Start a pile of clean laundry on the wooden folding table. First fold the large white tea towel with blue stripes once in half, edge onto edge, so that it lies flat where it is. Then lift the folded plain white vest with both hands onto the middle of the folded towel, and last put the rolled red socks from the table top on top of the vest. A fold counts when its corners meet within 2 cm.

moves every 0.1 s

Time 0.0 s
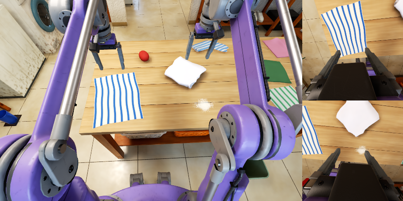C557 R549606375500600500600500504080e543563274 L457607361500600500600500504080e453557259

hold
R493504499500495500500 L496504500500504500500
R482510499500488500495 L491510500500510500495
R474514498500484500500 L487514499500513500500
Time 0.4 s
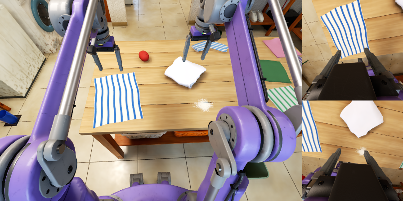C557 R544608375500600500599500515075e542562273 L454610361500600500600500494075e453557259

R473515498500482500500 L486515499500514500496
R473516498500482500500 L487515499500515500500
R473516499500482500495 L488515500500515500500
R473516498500482500500 L487515500500514500500
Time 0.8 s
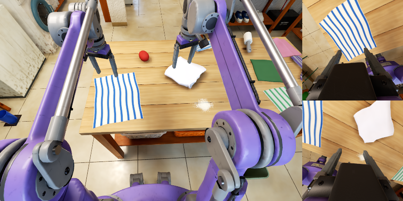C557 R532615374500600500591500542070e539561271 L448617361500600500596500472072e452557257

R474516498500483500500 L486515499500514500495
R474516498500483500500 L487516499500515500500
R473516498500482500495 L488516499500515500500
R473517499500482500500 L487516500500514500500
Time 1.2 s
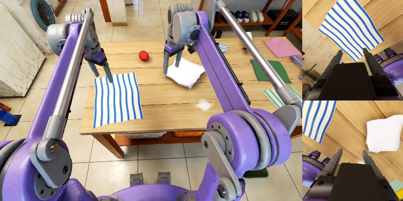C557 R521623373501600500577499564065e537561270 L443624360501600500588499452067e451557257

R474517499500482501500 L487516500500514501497
R473517498499482501500 L487517500500514501500
R473517498500483500500 L487517499500514500500
R474518498500483500500 L487517499500515500500
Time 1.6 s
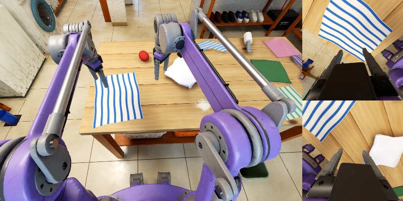C557 R509630373500600500557500582065e534561271 L437631360500600500575500434064e451557258

R473518498500482500500 L486517499500515500500
R473518498500482500500 L487517500500514500500
R474518499500482500500 L487517500500514500500
R474518498500483500500 L487518499500514500500
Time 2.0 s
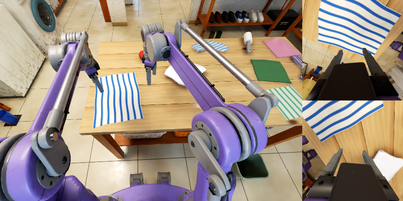C557 R498638372500600500533500595065e531563274 L431639360500600500559500419064e450557259

R473519498500483500500 L487519499500514500500
R473519498500482500500 L487518499500515500500
R473519499500482500500 L487518500500515500500
R474519498499483501500 L487519500500514501500
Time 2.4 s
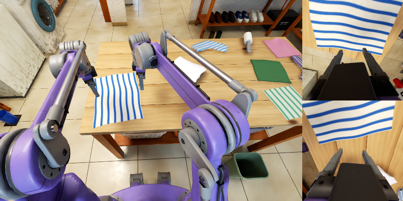C557 R486647371501600500506500600065e527565277 L426647360500600500540500408064e448558262

R474520498499483501500 L487519499500514501500
R476518498500484500500 L488517499500513500500
R480515499501486500500 L490514499500511500500
R486510499500491500500 L493510500500508500500
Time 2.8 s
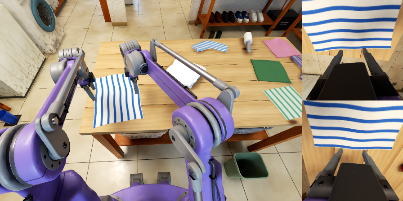C557 R476654371500600500484500599065e523568280 L421654360500600500522500403064e447560264

R492506500500495500500 L496506500500504500500
R496503500500497500500 L499503500500502500500
L500501500
hold
R500500500
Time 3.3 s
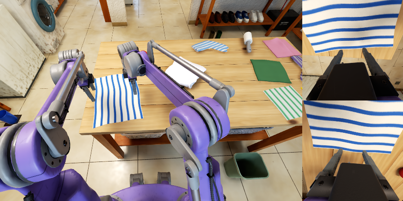C557 R475655371501600500480500598065e522569281 L420655360500600500519500402064e446560265

hold
hold
R502514501 L501514501
R504527502 L503527502
R504527503 L503528503
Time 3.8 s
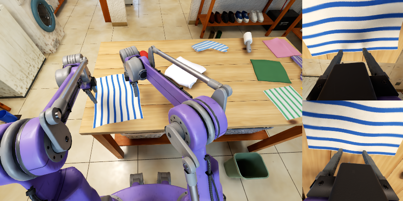C557 R476662371500600500480500598065e521570282 L421662360500600500520500402064e446561267

R502521502 L502521502
R501515501 L500515500
R501511500 L500511499
R500506500 L500506500
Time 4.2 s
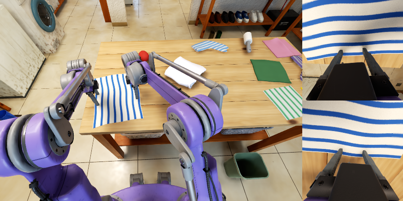C557 R476668372500600500481500598065e521572285 L421668361500600500520500402064e445563271

R500504500500500500490 L500505500500500500490
R500504500500500500490 L500504500500500500490
R500504500500500500490 L500504500500500500490
R500504501500500500490
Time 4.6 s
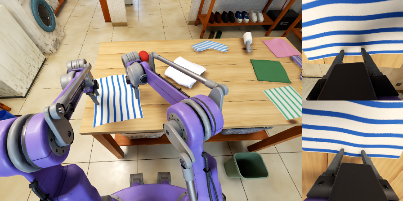C557 R476668372500600500480500598055e521572285 L421668361500600500520500402054e445563271

R500504502500500500490 L500505501500500500490
R500504502500500500490 L500505501500500500490
R500504502500500500490 L499504501500500500490
R500504502500500500490 L499504502500500500490
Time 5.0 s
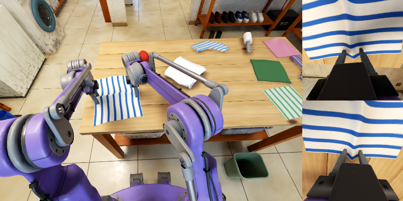C557 R476668372500600500480500598033e521572285 L421667361500600500520500402036e445562271

R500504501500500500490 L499505502500500500490
R500504501500500500490 L499505501500500500490
R500504501500500500490 L499504501500500500490
R499504502500500500490 L499504501500500500490
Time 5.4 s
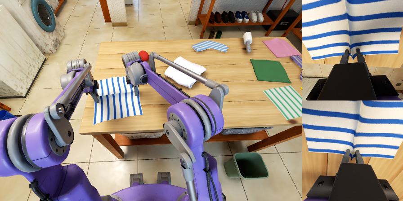C557 R476668372500600500480500598015e521572285 L421667361500600500520500402018e445563271

R500504502500500500491 L499505501500500500490
R500504502500500499493 L500505501500500500491
L500504501500500500493
R500504501500500500500
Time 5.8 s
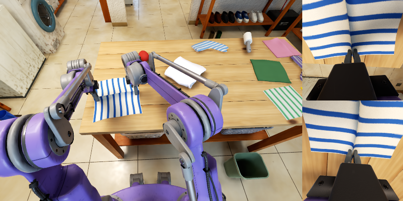C557 R476668372500600500480500598006e521572285 L421667361500600500520500402006e445562271

R500504501500500500495
hold
hold
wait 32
R500498501 L499498501
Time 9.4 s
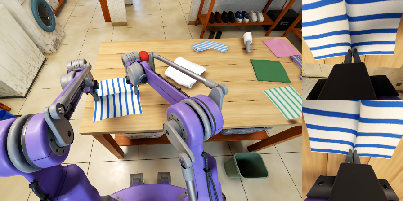C557 R476667372500600500480500598003e521572285 L421667361500600500520500402005e445562271

R500492501 L499492501
R500487501 L500487500500500500495
R500486500 L500486499
R500491499 L500492500
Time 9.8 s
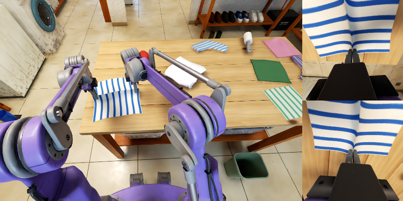C557 R476662372500600500480500598003e521571283 L421662361500600500520500402002e446561268

hold
L500500500
hold
hold
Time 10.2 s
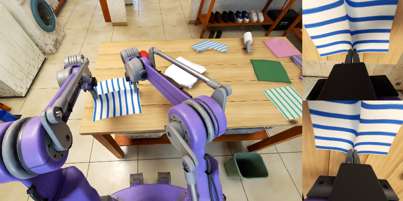C557 R476662371500600500480500598003e521570283 L421662361500600500520500402002e446561268

hold
hold
R498482515508500502500 L496482514506500501500
R495464530515500503500 L493464529512500503500
R494458535518500504500 L492458534515500503500
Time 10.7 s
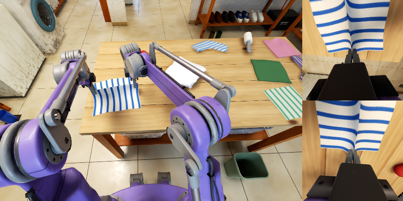C557 R475654378498599510480489597003e522569281 L420654366498600508519508402002e446560266

R494460536519500504500 L491460536516500503500
R493463539518500504500 L490462538515500503500
R493466541516500503500 L490465540513500503500
R493470543515500502500 L490470543512500503500
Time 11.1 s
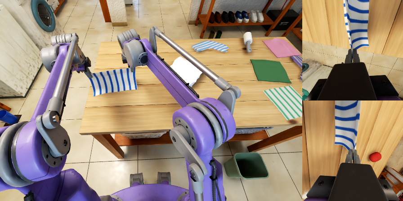C557 R472638394493594534481465592003e523568280 L416638383495596528519529406002e446560266

R492473545514501502500 L490474544511500503500
R493477545515501503500 L489477544511500503500
R493482540515500503500 L490482540512499503500
R497498521513500502500 L495498520513499503500
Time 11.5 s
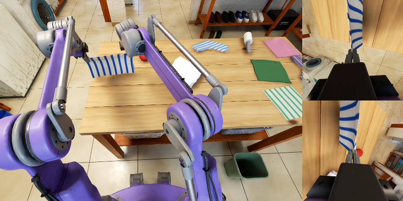C557 R468628412489584553484446583003e521573285 L413628401492590543518544412002e444564273

R502515499510500502500 L500515498512500503500
R506524482508500501500 L503524481510500502500
R507528474505500500500 L504528474508500502500
R507530472503501500500 L504530472506500502500
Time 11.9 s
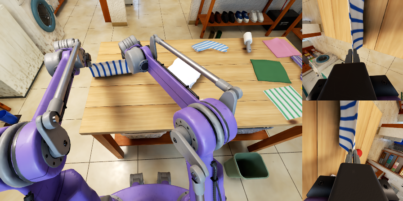C557 R469637407487577563485436575003e524566278 L414637396489582557516558420002e447559264

R507531473503501500500 L504531472505500502500
R507531472503500501500 L505530471506500501500
R508530471503500500500 L505530470506499501500
R508530471503500500500 L505530471505499502500
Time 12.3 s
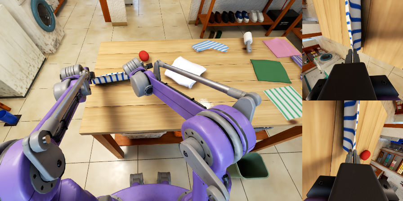C557 R472649395486573566486432572003e527562271 L416649384488576564515565426002e449556256

R507530473503501500500 L505530472505500502500
R507527474502501500500 L504527473505500501500
R507523475501500500500 L504523474503500501500
R506518477 L504517476501500501500
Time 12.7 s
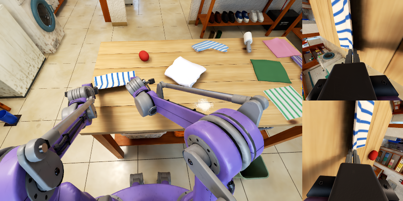C557 R474661384486571569486429569003e527561269 L418661373487571569514571431002e450556254

R506513481500501499524 L503513480500500500524
R504506489 L501506488
R503500495 L500499494
R503496491500500500500 L501495490
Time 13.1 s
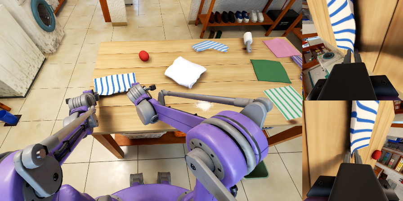C557 R475663378487571569486429569018e528560267 L419663367487571570514571431017e450555251

R504493483 L503494483
R504490479499500500500 L504491480499500500500
R503488481496500499500 L504488482497500500500
R503482487490500498500 L503482487490500498500
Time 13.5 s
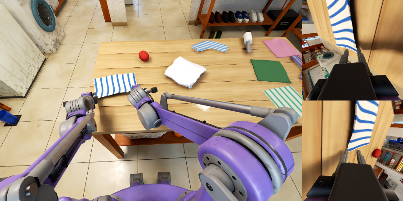C557 R477659371487572568486431571027e532557260 L421659360487572568514569429026e453553242

R502477492485500497500 L502476492485500497500
R501477495485500497500 L501477495485500497500
R501481496488500497500 L501481496488500498500
R501488498492500498500 L500487497492500498500
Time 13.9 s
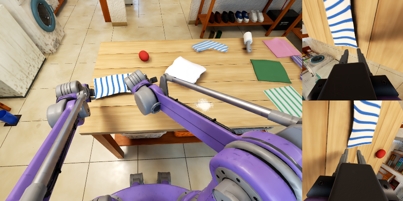C557 R477650368490585552483447583027e535556256 L421650357490585552516553416026e455553236

R500493499496500499500 L500493498496500499500
R500497499498500500500
R500499499 L501499500
L500500500500500500500
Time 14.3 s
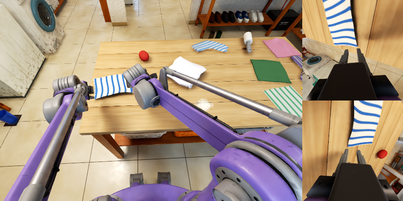C557 R478648367490587548483451586027e535556256 L421648356491587548517549415026e455553235

hold
L500500501
hold
L500500500
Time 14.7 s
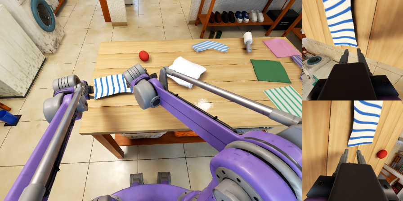C557 R478648367490587548483451586027e535556256 L421648356491587548517549415026e455553236

hold
R506499502499504501497 L506500504499499498497
R517498504498511503500 L517499512499498496500
R525498506497516505500 L525498518499497494497
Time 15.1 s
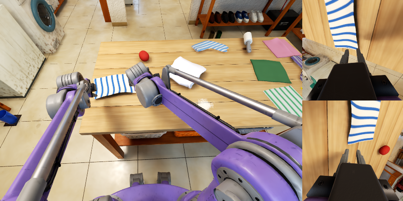C557 R482647368493588547494453588024e535555256 L426647360493588547520548414020e454553237

R528499506497517506496 L527498519498497493500
R527499505497517506494 L527499519498497493497
R526498505496517505500 L527499519499497493500
R527498506496517505497 L526499519499497493497
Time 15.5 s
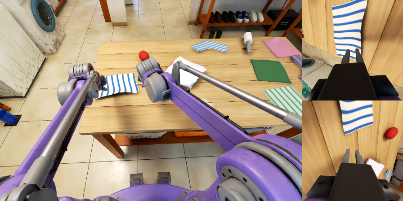C557 R494646371497590544521458588015e537555255 L438647368500589545529543415014e452553244

R527499506497517505500 L526499519498497493500
R526499505497517505497 L527499520498497493497
R526499505496517505500 L527499520499497493500
R527499506496518506500 L527499519499497493500
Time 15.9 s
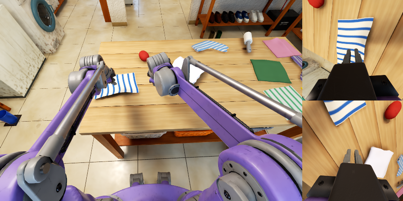C557 R506646373500592539546465582012e537555256 L450646376507590543538537415011e452555252

R527499506497518506500 L527499518499497493500
R526500505497517505496 L526499519499497492496
R526500505496517505500 L527499519499497492500
R526499505496517505500 L526500519498497493500
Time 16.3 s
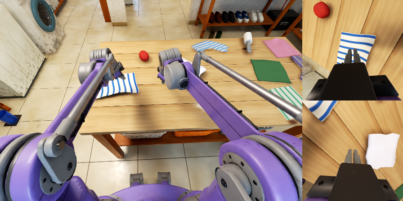C557 R517646375502594534569474568005e538556257 L461646384515590541545531416005e452557259

R526500505497517505500 L527500519498497493500
R526500506497517505495 L527500519499497493494
R526500506497517505500 L527500519499497493500
R526500505496517505500 L526500520499497493500
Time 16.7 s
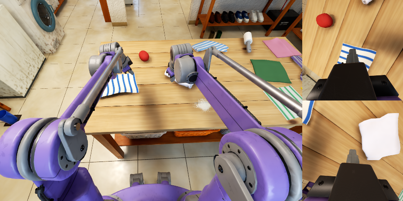C557 R529646378502596529586483549000e539556260 L473646393522589540552523418000e454561267

R526501505496517505500 L526500520499497493500
R526501505497517506500 L527500519499497493500
R526501505497517506500 L526500519499497493500
R526500505497517505500 L527501519499498493500
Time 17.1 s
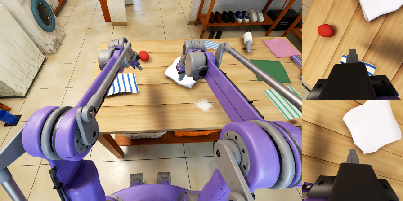C557 R540646380500597524596493526000e540558264 L485646401529587539558516420000e456565276

R525501505496517505500 L526501519499497493500
R525501506496517505500 L526501519499497493500
R526501506497517505500 L527501519499497493500
R526501505497517506500 L527501520498497493500
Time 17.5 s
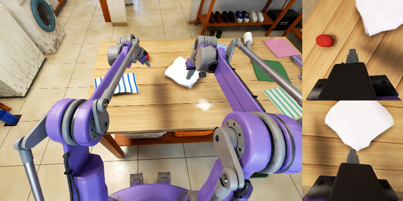C557 R551646382498598519600502500000e543560269 L496647409536585539563508423000e459571283

R525502505497517506500 L526501520498497493500
R525502506496517505500 L526502519499497493500
R525502506496517505500 L526502519499497493500
R525502505497517505500 L527501520499497493500
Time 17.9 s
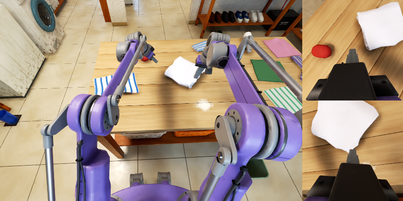C557 R562647384494599514596510474000e546563275 L508647418543582538567500425000e462579292

R526502505497517505500 L527501520499497493500
R525502505496517506500 L526502519499497493500
R525502506496517506500 L526502519499497493500
R523502506497516505500 L524502518499497493500
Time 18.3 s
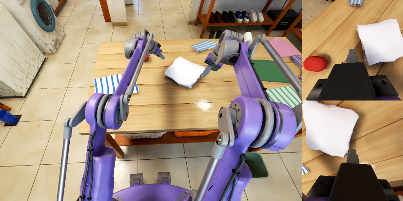C557 R573648386489599511585516450000e551567280 L519648426550578538569491429000e466589300

R519502505498513504500 L520501515499498494500
R513502503498509503500 L514501510500498496500
R508501501499506501500 L509501506500499498500
R504500501 L504500503
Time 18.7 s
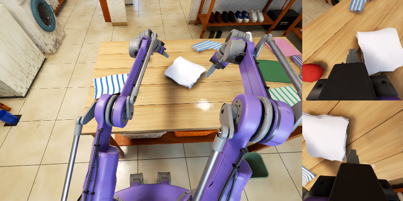C557 R578649388486598511577517439000e554569284 L525649430553576539570487430000e468597304

R502500500500501500500 L501500501500500499500
hold
R500500500 L500500500
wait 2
R498515503 L501516499500499500500
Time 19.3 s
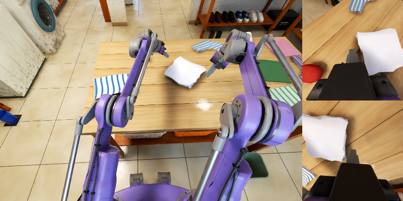C557 R579649388486598511577517439000e554570284 L525649430553575539570486430000e469598305

R496531505500499500500 L502531498
R493535508 L505534497
R491528509500499500500 L508528494500499500500
R487518510 L512518490
